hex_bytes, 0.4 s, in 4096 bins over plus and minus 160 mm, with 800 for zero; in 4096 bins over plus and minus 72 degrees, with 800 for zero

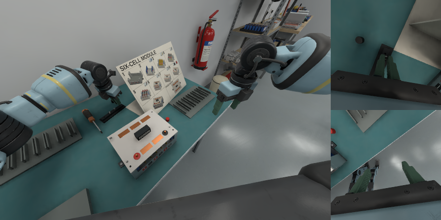R 236 316 303, 0 100 0, 94 0 35, 80. L -268 421 452, 8 98 17, 91 0 -42, 8. Base. Head -9 47. Camera 476, 0 73 68, 100 0 0

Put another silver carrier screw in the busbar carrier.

80080080080080080045D5E998C52B8597F3638FFF800800800800800
